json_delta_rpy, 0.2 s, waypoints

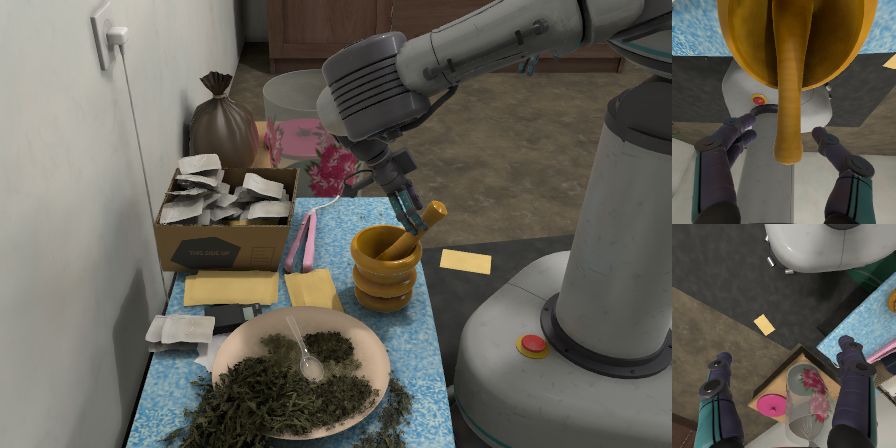R 260 -171 283, 0 0 -100, 0 100 0, 83, tips 0 -50 96, 8 49 97, -8 49 97. L 243 159 151, -44 -33 -83, 61 -79 -1, 46, tips 0 29 96, 8 -28 97, -8 -28 97. Camera -193 777 643, 57 -60 -56, -72 -69 0

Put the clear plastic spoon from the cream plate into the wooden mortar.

{"right": {"position": {"x": 0.0, "y": 0.1, "z": 0.0}}, "left": {"position": {"x": 8.8, "y": 9.9, "z": 14.6}, "rotation": {"roll": 1.1, "pitch": -0.3, "yaw": -1.5}, "grip": 0.50, "thumb": {"thumb_x": 0.0, "thumb_y": -4.0, "thumb_z": 0.0}, "index": {"index_x": 0.0, "index_y": 3.0, "index_z": 0.0}, "middle": {"middle_x": 0.0, "middle_y": 3.0, "middle_z": 0.0}}}
